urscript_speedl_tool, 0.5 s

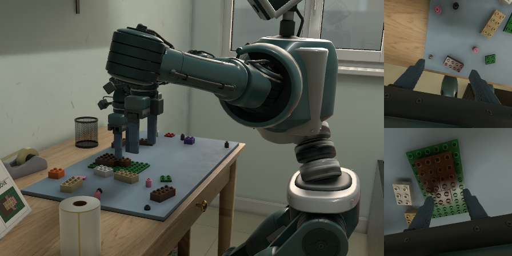R -192 388 1291, 0 100 0, 34 0 94, 55. L -108 293 1044, 0 100 0, 33 0 94, 84. Base. Camera 449, 1 23 97, 100 -4 0

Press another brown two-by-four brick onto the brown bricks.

speedl(in_tool([0.113, 0.174, -0.011, 0.00, 0.00, -0.10]), a=5) # right
rq_move(66) # right
speedl(in_tool([0.000, 0.000, 0.000, 0.00, 0.00, 0.00]), a=5) # left
rq_move(60) # left
set_base([0.000, 0.000, 0.000])
